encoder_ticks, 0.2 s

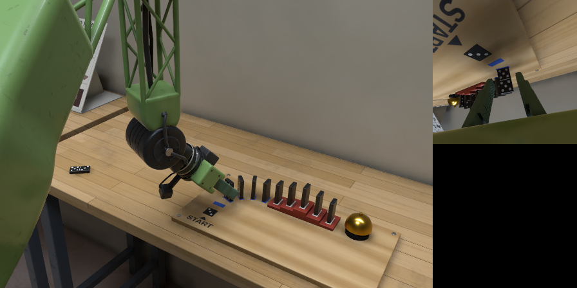R joints 12 51 128 46 -44 -2, 765 -272 39, 39 -59 -70, 83 56 -1, 42. Torso joints 687. Base. Camera -56 -223 579, 89 -2 -46, -1 -100 2
2184,2626,3499,2568,1547,2023,42,687,0,0,2048

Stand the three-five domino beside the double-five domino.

2183,2624,3501,2568,1547,2024,42,687,0,0,2048
